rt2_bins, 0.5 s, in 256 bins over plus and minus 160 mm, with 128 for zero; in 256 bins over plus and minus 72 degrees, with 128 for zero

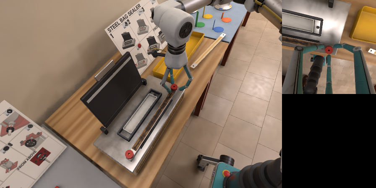R 472 -128 965, 0 0 -100, -40 -92 0, 41, tips 0 -27 199, 24 13 199, -23 13 199. Base. Camera 322 304 1532, 38 -48 -79, -87 -47 -13

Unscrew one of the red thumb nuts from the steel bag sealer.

0 128 128 128 127 128 26 194 128 128 128 128 128 128 128 128 128 128 128 128
